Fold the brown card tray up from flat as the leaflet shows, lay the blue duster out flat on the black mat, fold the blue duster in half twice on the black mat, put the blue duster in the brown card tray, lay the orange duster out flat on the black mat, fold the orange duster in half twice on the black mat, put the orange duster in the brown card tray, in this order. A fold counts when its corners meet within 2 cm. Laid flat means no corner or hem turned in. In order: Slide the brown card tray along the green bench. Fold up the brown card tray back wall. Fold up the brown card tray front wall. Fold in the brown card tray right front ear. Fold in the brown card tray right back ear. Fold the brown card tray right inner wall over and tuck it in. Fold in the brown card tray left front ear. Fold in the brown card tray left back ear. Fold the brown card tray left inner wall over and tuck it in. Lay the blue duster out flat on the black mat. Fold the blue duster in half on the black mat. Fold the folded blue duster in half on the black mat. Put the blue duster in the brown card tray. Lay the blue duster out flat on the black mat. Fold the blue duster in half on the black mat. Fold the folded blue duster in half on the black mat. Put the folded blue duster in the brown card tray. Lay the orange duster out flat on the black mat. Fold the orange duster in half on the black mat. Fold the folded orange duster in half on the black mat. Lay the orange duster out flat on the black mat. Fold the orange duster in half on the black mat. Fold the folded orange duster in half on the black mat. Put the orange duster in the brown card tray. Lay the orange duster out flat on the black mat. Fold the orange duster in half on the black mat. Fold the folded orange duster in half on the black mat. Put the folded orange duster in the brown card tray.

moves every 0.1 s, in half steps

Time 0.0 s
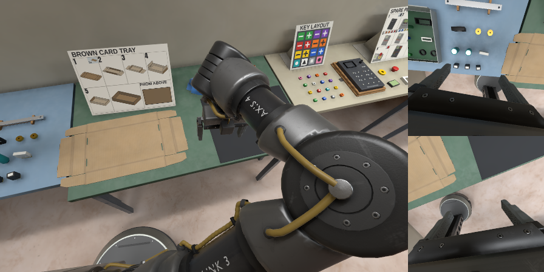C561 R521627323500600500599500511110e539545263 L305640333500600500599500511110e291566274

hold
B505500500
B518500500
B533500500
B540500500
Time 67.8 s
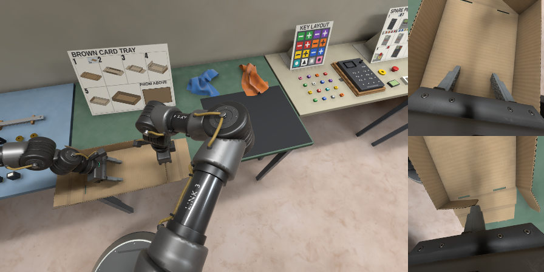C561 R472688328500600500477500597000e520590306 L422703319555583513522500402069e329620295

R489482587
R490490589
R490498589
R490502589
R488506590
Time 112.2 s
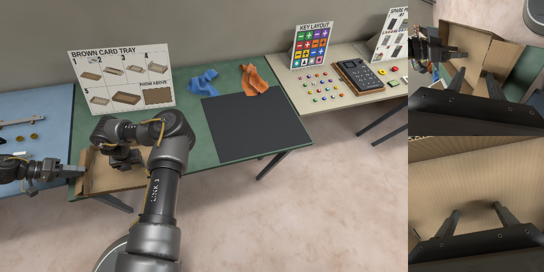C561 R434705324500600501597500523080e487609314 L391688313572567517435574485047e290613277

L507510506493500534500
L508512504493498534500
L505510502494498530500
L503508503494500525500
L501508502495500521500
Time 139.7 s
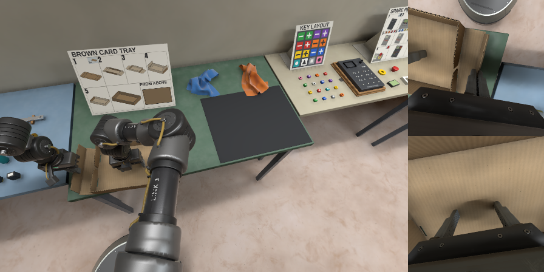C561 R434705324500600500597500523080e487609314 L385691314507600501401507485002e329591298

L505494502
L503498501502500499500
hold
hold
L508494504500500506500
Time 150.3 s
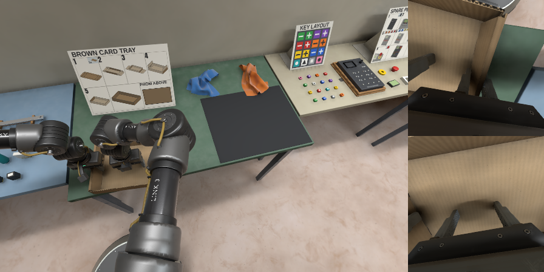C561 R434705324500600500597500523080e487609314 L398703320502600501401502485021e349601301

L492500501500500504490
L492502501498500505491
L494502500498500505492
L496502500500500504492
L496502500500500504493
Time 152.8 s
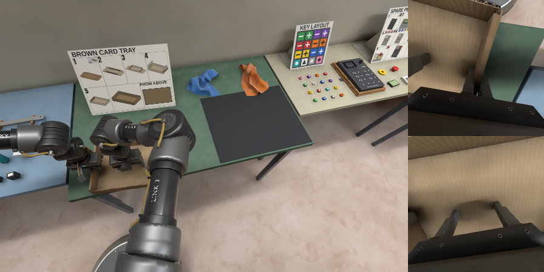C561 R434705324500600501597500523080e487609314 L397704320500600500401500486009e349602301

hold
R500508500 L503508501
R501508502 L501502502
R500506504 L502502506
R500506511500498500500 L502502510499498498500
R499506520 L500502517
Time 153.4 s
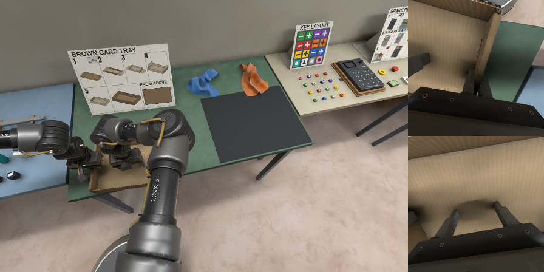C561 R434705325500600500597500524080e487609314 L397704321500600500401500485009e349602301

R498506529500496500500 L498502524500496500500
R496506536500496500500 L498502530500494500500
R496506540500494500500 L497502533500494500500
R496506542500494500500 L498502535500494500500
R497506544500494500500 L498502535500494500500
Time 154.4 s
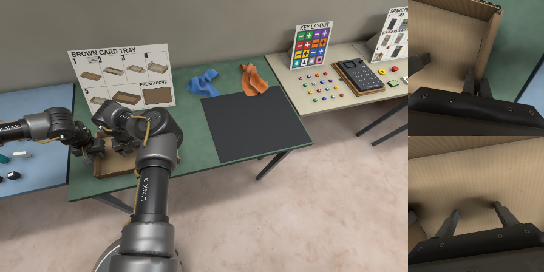C561 R432705342500600500595500531080e479608314 L395704335500600499403500477009e355603300

R498506518500498500500 L499502515
R497506510 L501502508
hold
hold
L501500502500498500523
L501496502
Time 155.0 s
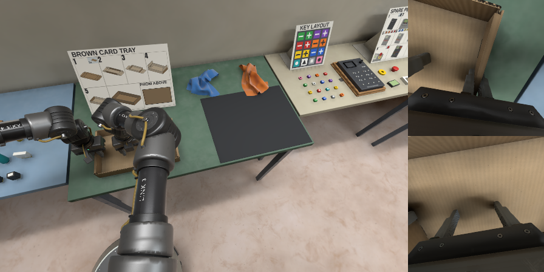C561 R432705344500600500595500532080e477608314 L395704337500600500403500476009e356604300

hold
L501496502500500500500
hold
hold
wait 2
R499482503e503482503 L500478500e498476501
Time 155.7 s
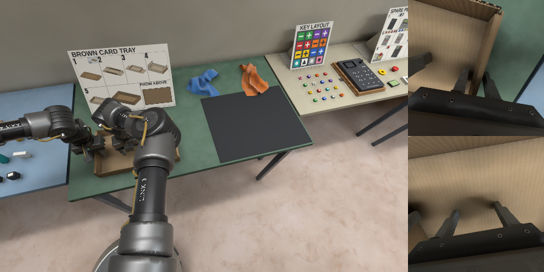C561 R432705344500600500595500532080e477608314 L395703337500600500403500476032e356603300

R499456503 L499454503
R501424504 L499436503
R504410499500498500503 L499434498
R511406494500488500500 L496434495
R519418487500478500496e532426501 L493438494500496500504
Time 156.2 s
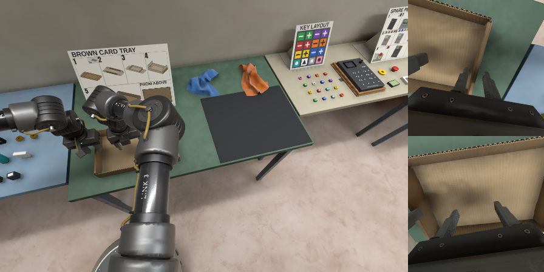C561 R433688344500600500594500535080e481596315 L395689337500600500403500476032e353592301

R527438481500472500500 L483444489500492500500
R533454479500468500491 L475448484500488500500
R536470476498466501500 L462458478498484501500
R535476479498466501497 L457464475498482501500
R535480479499466498500 L452472473500480500500
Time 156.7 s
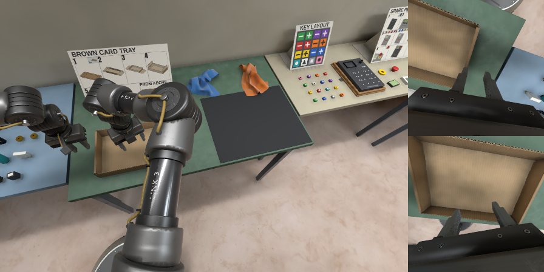C561 R440677339499600500583500556071e492585314 L389678334500600500406500467036e343583300

R533482479499466498500 L450478469500478500504
R532482477500466500500 L448480468500476500500
R532484477500466500496e536476489 L448482470498478501500
R535486479500466500500 L448484470498478501500e441486483
R535486479498466501497 L450484469497478499500e446478481
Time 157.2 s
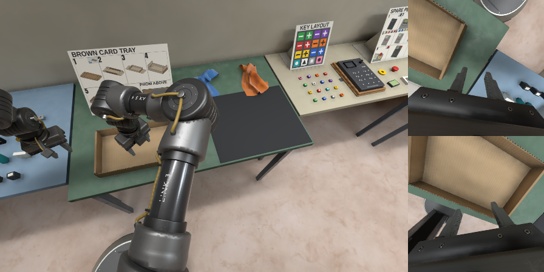C561 R449673334500600501560500580067e501580312 L376672325500600500414500448040e327581297

R535486479498466501500 L448484470500476500500
R534488477500466500500 L450488467500478500500
R535488479500466500500 L450488467500478500505
R535488479499466498496 L448488470500478500504
R535488479499466498500 L449488472498478501500e454478474
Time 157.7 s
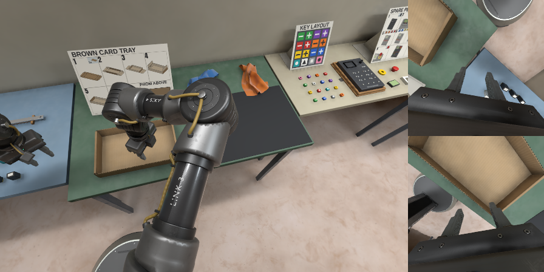C561 R458669328499600500534500594060e510576309 L363669318500600501426501433045e313577291

R535488479500464500497 L448488470498476501500e457468471
R535488479500466500500 L448488468498476501500
R535488479500466500500 L448488468500478500503
R533488479500466500500 L448490470500478500500
R532490477500466500495 L448490470500478500504
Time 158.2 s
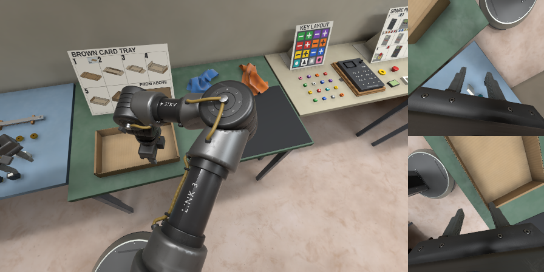C561 R465667324500600500508500600057e519574304 L352666311500600500439501421044e301573284

R535488479500466500500 L448490470498478501500
R535488479500466500500e531484480 L450488469498478501500e455490463
R534488477500466500500 L450488469500478500500
R530490478500468500500 L451490471500478500500
R520494486499480498500 L467496480500486500500
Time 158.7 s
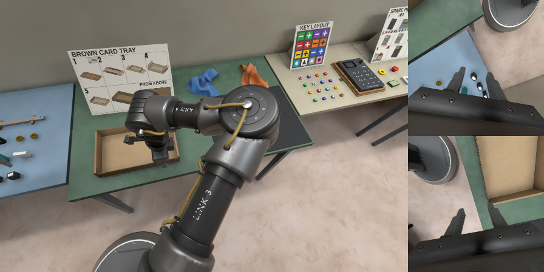C561 R474664318499600500476499597052e528571299 L338663303500600500457501410048e289572274

R509498495499490498503 L486498492498494501505
hold
hold
R500500500500502500495
L499500498500500500497
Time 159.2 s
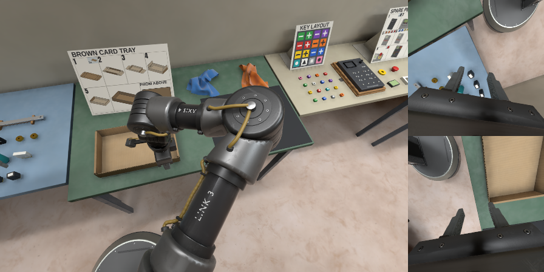C561 R475664317500600500472500596055e528571299 L336663302500600500460500409053e288572273

R500498500500500500500
hold
hold
hold
hold
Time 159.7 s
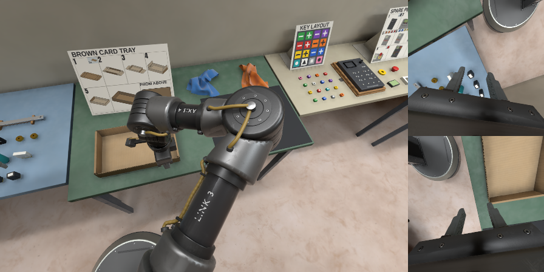C561 R476663317500600500472500596050e528571299 L336663302500600500460500409050e288572273

R499500498
R499498498 L499498498
R499498498
R499498498
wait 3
E509502
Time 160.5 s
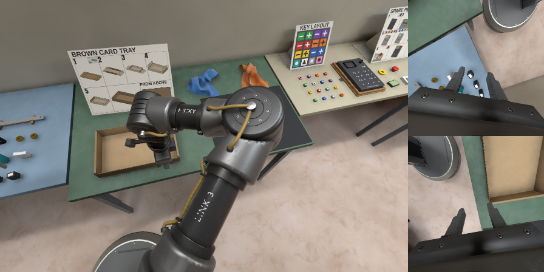C561 R475663317500600500472500596050e528571299 L336663302500600500460500409050e288571273

E532507
E563513
E587517
E592518
E573515
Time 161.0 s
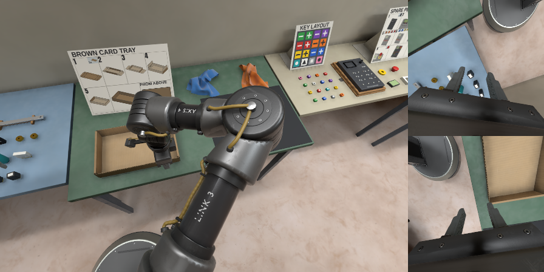C561 R475663317500600500472500596050e528571299 L336663302500600500460500409050e288571273

hold
hold
hold
hold
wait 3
B500500499
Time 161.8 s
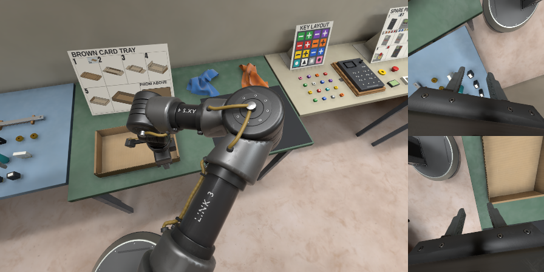C561 R475663317500600500472500596050e528571299 L336663302500600500460500409050e288571273

B500500494
B500500487
B500500478
L504498500 B500500471
R504500498 B500500464
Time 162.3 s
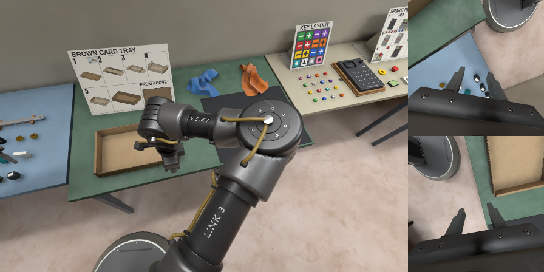C561 R484663312500600500479500598050e534571292 L344663307500600500453500412050e293571281

B500500458
B500500451
B500500445
L502500500 B500500439
B500500434
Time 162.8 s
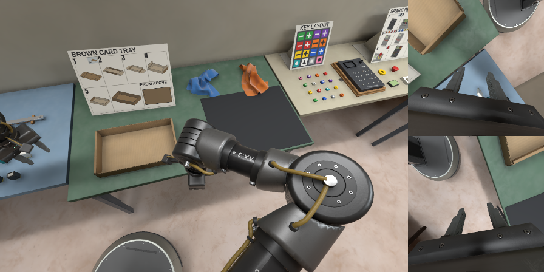C561 R503663299500600500496500600050e550571268 L365663319500600499439500421050e311571302

R502500498 B500500429
L502498500 B500500426
B500500422
B500500419
R502500499 B500500418
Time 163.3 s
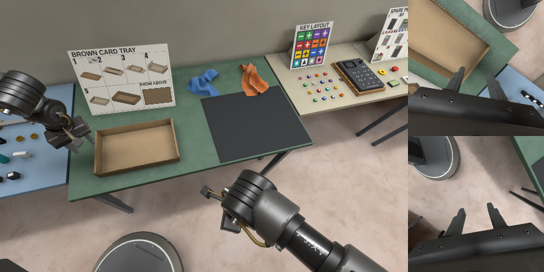C561 R531663267500600500527500596050e565571228 L405663329500600499417500444050e345571328

B500500415
B500500414
B500500414
B500500416
B500500415
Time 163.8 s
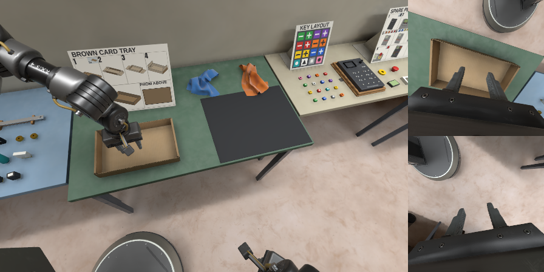C561 R548663228500600500556500583050e568571180 L448663326500600500404500473050e390571344

B500500419
B500500421
B500500425
B500500428
B500500433
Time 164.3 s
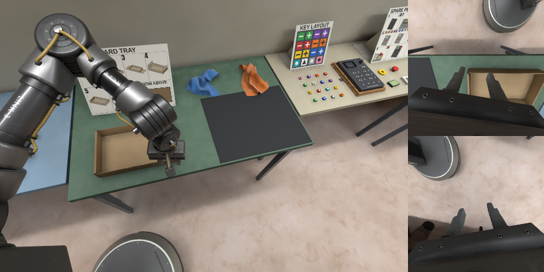C561 R552663190500600500577500564050e557571138 L483663312499600500400499501050e433571346

B500500438
B500500443
R499500502 B500500448
R499500502 B500500455
L497500501 B500500462
